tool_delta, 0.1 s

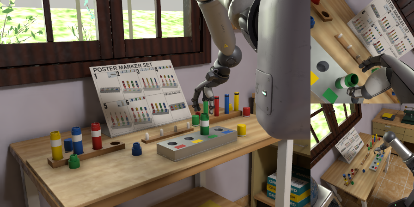R 152 235 972, 0 100 -2, -59 1 81, 49, tips 12 8 105, 20 70 105, 5 70 105, -8 34 55. Base. Camera 365, -1 21 98, 100 4 0

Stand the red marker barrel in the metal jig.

R525513474500500498501t500500500i500500500m500500500r500500500 B500500500
